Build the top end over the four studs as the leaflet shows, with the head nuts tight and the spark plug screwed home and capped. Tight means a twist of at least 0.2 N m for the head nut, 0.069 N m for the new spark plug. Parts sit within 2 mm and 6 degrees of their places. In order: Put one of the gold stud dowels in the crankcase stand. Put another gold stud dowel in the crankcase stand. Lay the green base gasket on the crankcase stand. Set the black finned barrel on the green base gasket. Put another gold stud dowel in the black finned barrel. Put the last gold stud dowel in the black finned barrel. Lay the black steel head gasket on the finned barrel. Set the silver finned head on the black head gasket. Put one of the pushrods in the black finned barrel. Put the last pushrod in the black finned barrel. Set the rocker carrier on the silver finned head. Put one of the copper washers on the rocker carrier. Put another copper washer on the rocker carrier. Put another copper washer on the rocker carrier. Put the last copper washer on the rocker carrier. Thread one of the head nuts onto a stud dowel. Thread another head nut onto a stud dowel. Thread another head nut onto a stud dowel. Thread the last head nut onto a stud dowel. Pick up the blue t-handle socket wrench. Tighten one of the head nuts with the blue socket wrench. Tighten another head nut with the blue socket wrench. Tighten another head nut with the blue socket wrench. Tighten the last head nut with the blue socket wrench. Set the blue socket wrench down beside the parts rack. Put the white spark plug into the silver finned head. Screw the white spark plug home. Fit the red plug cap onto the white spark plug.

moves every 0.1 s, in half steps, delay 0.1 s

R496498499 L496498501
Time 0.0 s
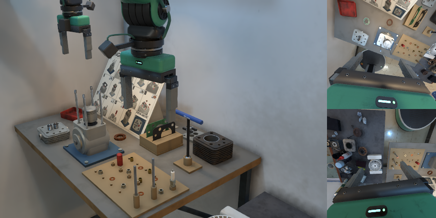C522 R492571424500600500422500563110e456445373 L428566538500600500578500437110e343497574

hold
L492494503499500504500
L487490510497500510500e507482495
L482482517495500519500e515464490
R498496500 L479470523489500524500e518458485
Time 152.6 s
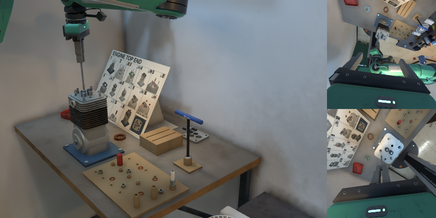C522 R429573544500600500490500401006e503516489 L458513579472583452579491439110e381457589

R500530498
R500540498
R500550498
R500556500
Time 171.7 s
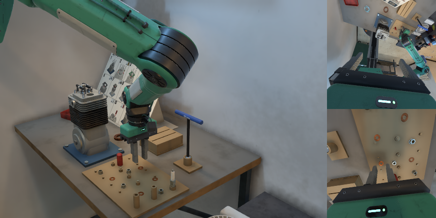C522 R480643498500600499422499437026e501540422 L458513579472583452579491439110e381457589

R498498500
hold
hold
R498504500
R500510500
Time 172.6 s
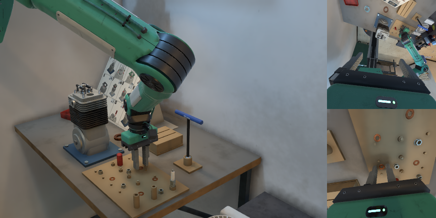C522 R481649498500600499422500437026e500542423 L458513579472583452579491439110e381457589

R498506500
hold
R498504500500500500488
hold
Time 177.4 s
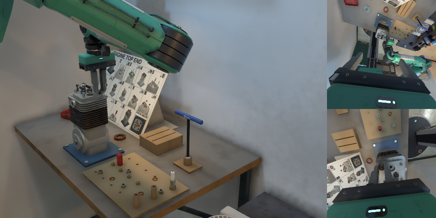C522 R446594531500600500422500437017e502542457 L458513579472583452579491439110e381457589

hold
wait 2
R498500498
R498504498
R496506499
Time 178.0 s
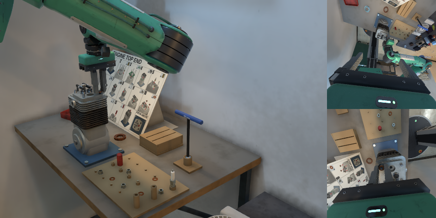C522 R446595531500600500422500437017e502543457 L458513579472583452579491439110e381457589

R496504499
R496502499
hold
hold
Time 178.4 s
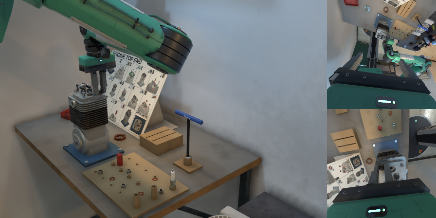C522 R446596531500600500422500437017e501543457 L458513579472583452579491439110e381457589

hold
R496498499500500500514
R496498499500500500507
R498498500
hold
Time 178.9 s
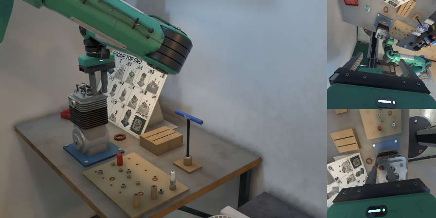C522 R446596531500600500422500437024e501543457 L458513579472583452579491439110e381457589

hold
hold
R498484498
R498470498500498500505
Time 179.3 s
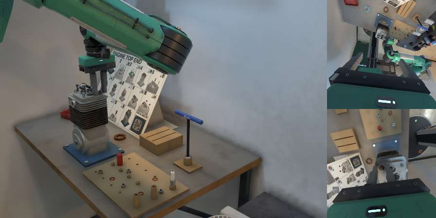C522 R446596531500600500422500437024e501543457 L458513579472583452579491439110e381457589

R497456494
R498456488500496500500
R505482475500490500497
R509518462500484500500
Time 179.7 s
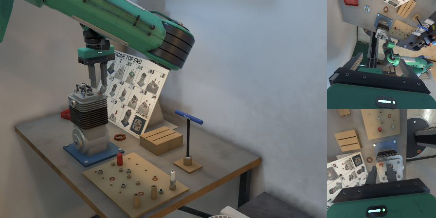C522 R446588530500600500423500436029e503540457 L458513579472583452579491439110e381457589

R515554445500476500500
R519578433500470498500
R521592420500466498500
R522600412500464500500
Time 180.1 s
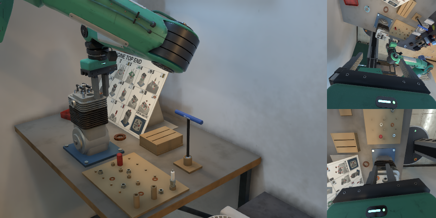C522 R450599519500600500435500424026e504539444 L458513579472583452579491439110e381457589

R520600410500464500500
R518598413500464500500
R516596415500464500500e496486444
R515592417502466500500
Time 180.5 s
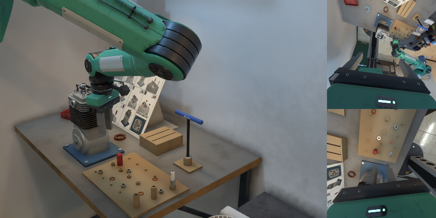C522 R455621500500600500458500409026e503537427 L458513578472583452579491439110e381457589

R513578432502472500500
R511564450500478500500
R506548473500488500500
R500532488500496498500
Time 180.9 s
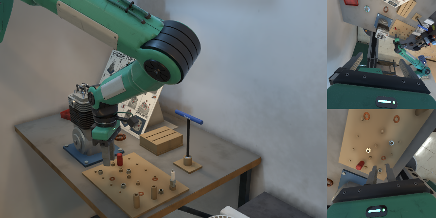C522 R458639485500600500479500402026e502536418 L458513578472583452579491439110e381457589

R497516496
R496504501500500500500
R496498501
hold
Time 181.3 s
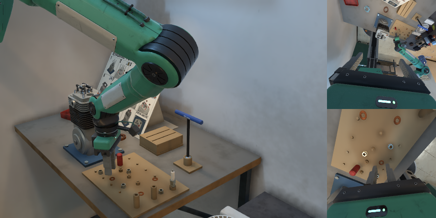C522 R458643484500600500481500402026e501538419 L458513579472583452579491439110e381457589

hold
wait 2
R500504500
R500512500
R498524498
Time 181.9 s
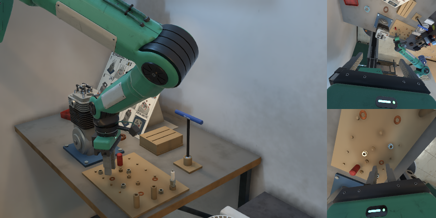C522 R458644484500600500481500402026e501538419 L458513579472583452579491439110e381457589

R498530498
R498524498
R500516498
hold
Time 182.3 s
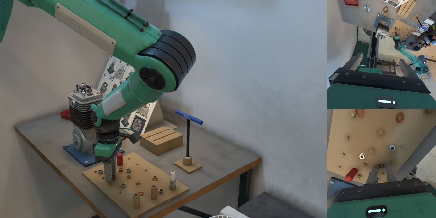C522 R458649483500600500481500402026e500541420 L458513579472583452579491439110e381457589

hold
R498502498500500500488
hold
hold
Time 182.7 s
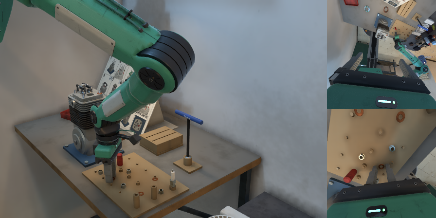C522 R458650483500600500481500402024e500541420 L458513579472583452579491439110e381457589

hold
hold
R498502500500500500496
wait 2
R498490500
R500474500
R500444500
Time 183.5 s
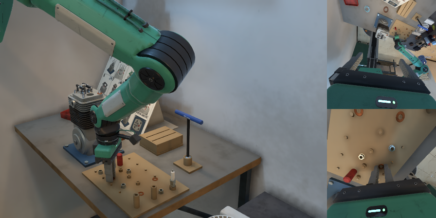C522 R458650483500600500481500402017e500541420 L458513579472583452579491439110e381458589

R498418498
R497392496
R500376498
R493370507500496500500e520440487
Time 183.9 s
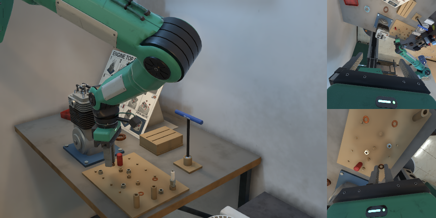C522 R459633483500600500481500402017e503532415 L458513579472583452579491439110e381457589

R483374521500492500500
R468392543498484500500
R455414565498474500500
R441434583498466498500
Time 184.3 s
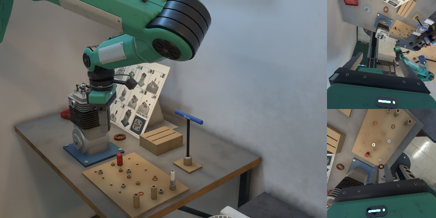C522 R456607488500600501487500401017e507524416 L458513578472583452579491439110e381458589

R431446595500460498500
R427450601500460500500
R427452601500460500500
R429454597500460500500
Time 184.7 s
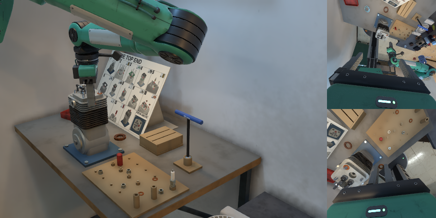C522 R442595508500600500515500401017e508533443 L458513579472583452579491439110e381458589

R432456590502464500500
R442464577502470500500
R454478559500476500500e478492586
R469506537500484500500
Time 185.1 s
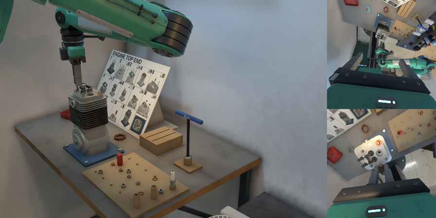C522 R429586527501600500541500409017e502536472 L458513579472583452579491439110e381457589

R481530521500490502500
R491536507
R496528501
R498516498
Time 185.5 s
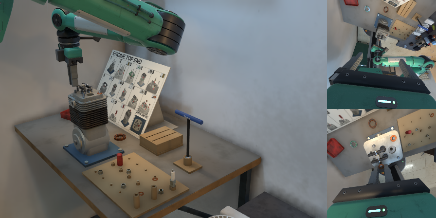C522 R424591533500600500549500413017e499538478 L458513579472583452579491439110e381457589

hold
hold
hold
hold
hold
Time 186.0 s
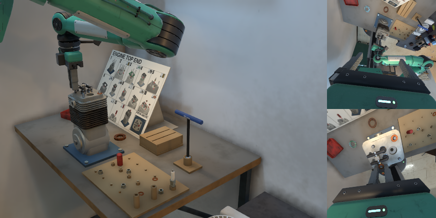C522 R424592533500600500548500413017e499538478 L458513579472583452579491439110e381457589

hold
R498500500
R498502502
R498504502
R496504501
R494502499
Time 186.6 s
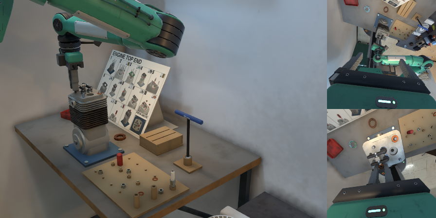C522 R424593533500600500548500413017e499538478 L458513579472583452579491439110e381457589

R494502499
R496502499
R496502499
R498502498
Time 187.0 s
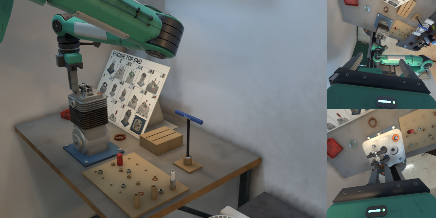C522 R424594533500600500548500413017e498539478 L458513579472583452579491439110e381457589

R498502498
R498504500
R498504500
hold
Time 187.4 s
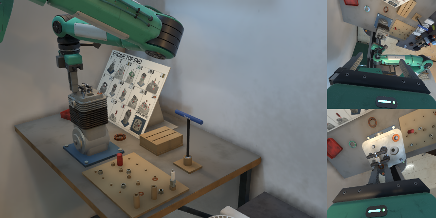C522 R424595533500600500548500413017e498539478 L458513579472583452579491439110e381457589

hold
hold
R498502500
R498504500
R498506500
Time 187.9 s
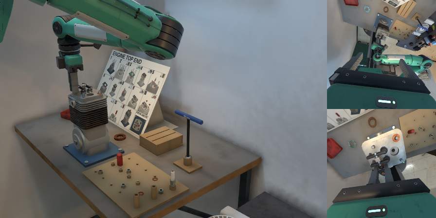C522 R424595533500600500548500413017e498539478 L458513579472583452579491439110e381457589

R498504500
R498502500
hold
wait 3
R498498500502500498515
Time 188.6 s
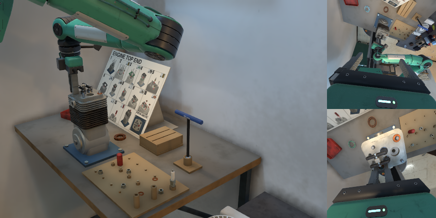C522 R424596533500600500548500413017e498540478 L458513579472583452579491439110e381457589

R498498500502500498507
R498498500500500500500
R496500499
hold
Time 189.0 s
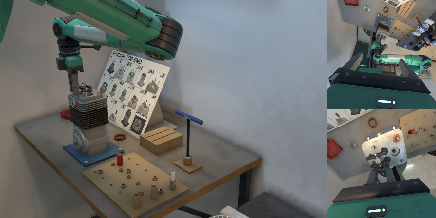C522 R424596534500600500548500412024e498540478 L458513579472583452579491439110e381457589

hold
R498486498
R498468498
R501446496500500500505
R507434489500498500500
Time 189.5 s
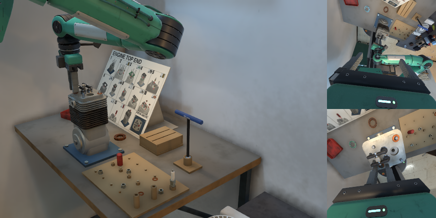C522 R424593534500600500548500413024e498539478 L458513579472583452579491439110e381457589

R521448479500492500500
R538474466500486500497
R562508451500482500500
R578536438500476500500
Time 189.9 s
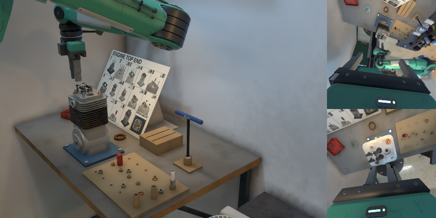C522 R429583529500600500553500415026e503532474 L458513579472583452579491439110e381457589

R589550429500474498500
R594554424500472498500
R595554426500470500500
R593552430500470500500
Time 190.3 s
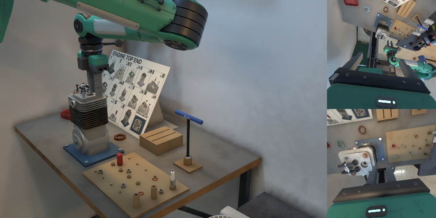C522 R448593515500600500568500427026e510526447 L458513578472583452579491439110e381457589

R595550428500472500500
R597550426500472498500
R598550424500472498500
R595552428500472500500
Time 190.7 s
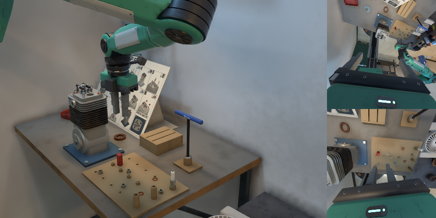C522 R472606497500600500584500446026e510515417 L458513579472583452579491439110e381457589

R586560435500474500500
R573572447500478500500
R549582463500486498500
R525588478500492498500e503526522
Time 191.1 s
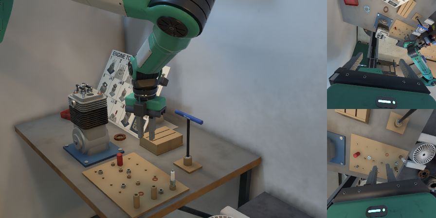C522 R488619485499600500592501460026e508512410 L458513578472583452579491439110e381457589

R507588489
R500580498
R496560499
R498536500
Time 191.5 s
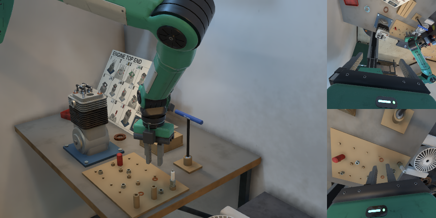C522 R492640482500600500593500464026e508521416 L458513579472583452579491439110e381458589

R498514500
hold
R498498500
hold
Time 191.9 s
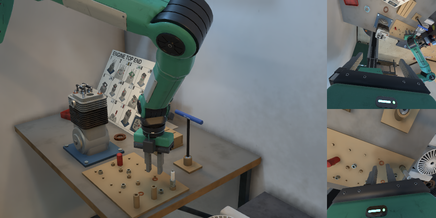C522 R492643482500600500593500464026e507523417 L458513579472583452579491439110e381457589

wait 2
R498504500
R500514502
R500524502
R500528500
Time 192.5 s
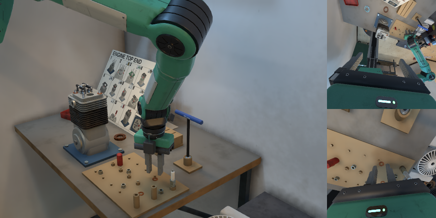C522 R493645482500600500593500464026e507524419 L458513579472583452579491439110e381458589

R498522500
R496514501
hold
hold
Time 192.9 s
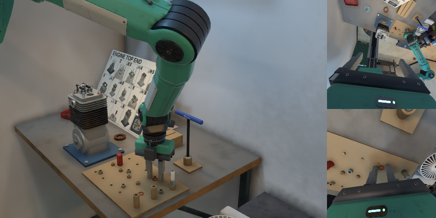C522 R493650482500600500593500464026e507527420 L458513579472583452579491439110e381458589

R498500500500498500488
hold
hold
hold
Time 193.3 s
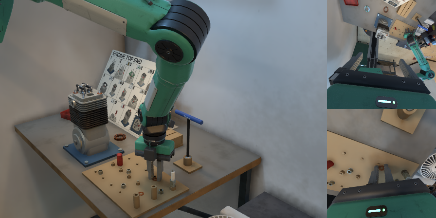C522 R493650482500600500593500464017e507527421 L458513579472583452579491439110e381458589

hold
R498498500500500500496
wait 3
R498488500
R496474501
R487458508
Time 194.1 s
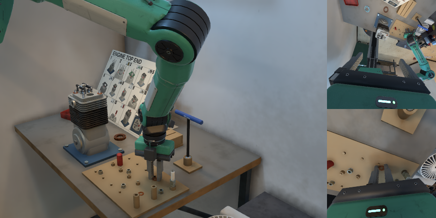C522 R493649482500600500593500465017e507526420 L458513579472583452579491439110e381458589

R474446516
R454436531
R437428543
R424422551
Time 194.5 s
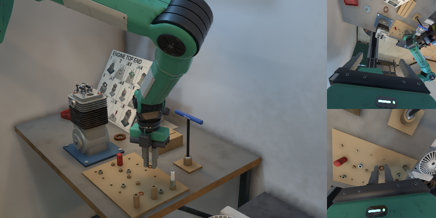C522 R487639486500600500593500464017e508523419 L458513578472583452579491439110e381458589

R420418552
R418420550
R420420552e509504551
R418418550e509506561
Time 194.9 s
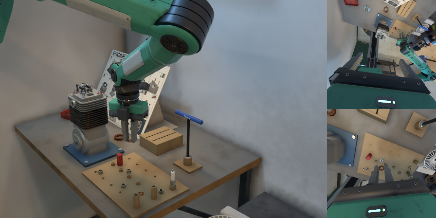C522 R469619499500600500593500464017e510523427 L458513579472583452579491439110e381457589

R418416552e508508570
R419414554
R421414554500500500500
R420418550
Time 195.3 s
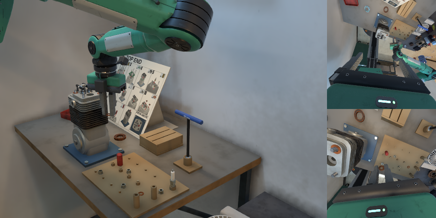C522 R452601510500600500593500464017e511525444 L458513579472583452579491439110e381457589

R424426545
R437444539
R450468531
R467498521
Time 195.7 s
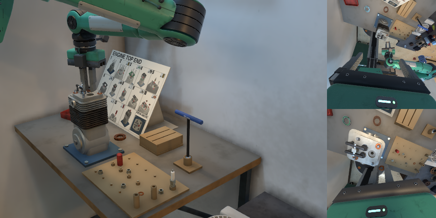C522 R439588519500600500593500464017e509527459 L458513579472583452579491439110e381457589

R479522511
R488532504
R494526501
R496514499
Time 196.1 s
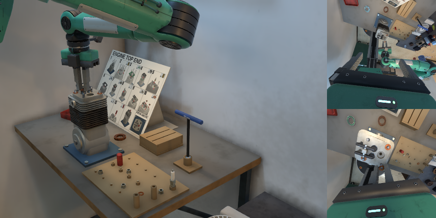C522 R434591522500600500593500464017e507530465 L458513579472583452579491439110e381457589

R498504498
hold
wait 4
R496500501
R499500504
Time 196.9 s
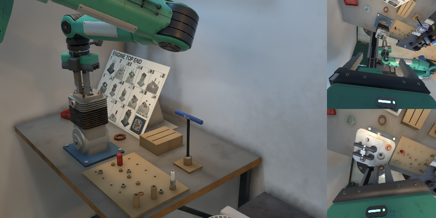C522 R434593522500600500593500464017e506531464 L458513579472583452579491439110e381457589

R499500504
R498500502
hold
R496500499
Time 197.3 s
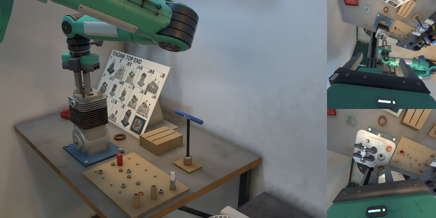C522 R434593523500600500593500464017e506531465 L458513579472583452579491439110e381457589

R496502499
R498504498
hold
R498502500
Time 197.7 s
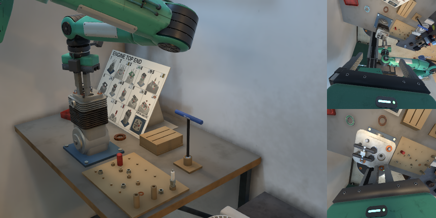C522 R434594522500600500593500464017e506531464 L458513579472583452579491439110e381457589

hold
hold
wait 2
R498502500
R498504500
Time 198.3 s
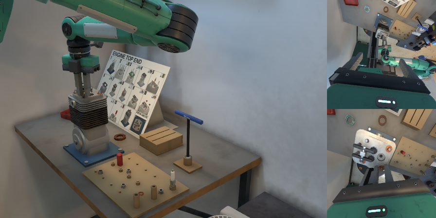C522 R434595522500600500593500464017e506532464 L458513579472583452579491439110e381457589

R500506500
R500504500
R500502500
hold
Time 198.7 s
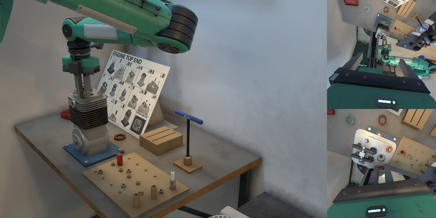C522 R434596522500600500593500464017e506532464 L458513579472583452579491439110e381457589

hold
R498500500500502498515
R498500500500502498507
hold
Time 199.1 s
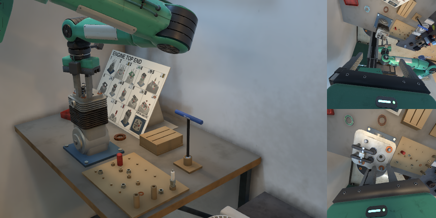C522 R434596523500600500593500464032e506532464 L458513579472583452579491439110e381457589

hold
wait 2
R498498500
hold
hold
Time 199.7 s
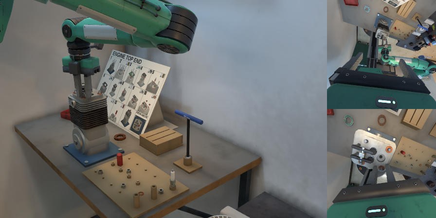C522 R434596523500600500593500464024e506532464 L458513579472583452579491439110e381457589

hold
R496488499500500500505
R496474499
R499458496500500500497
